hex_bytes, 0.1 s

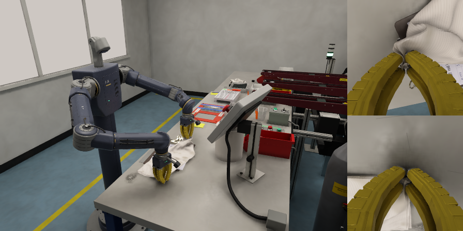R -75 791 1023, 0 100 0, -66 0 -75, 2. L 73 749 1426, 0 100 0, -63 0 -77, 2. Camera 1661, -1 38 92, 100 3 0

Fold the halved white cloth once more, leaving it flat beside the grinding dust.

7E57BC801800800800FFF7FA7B680D800800800FFF
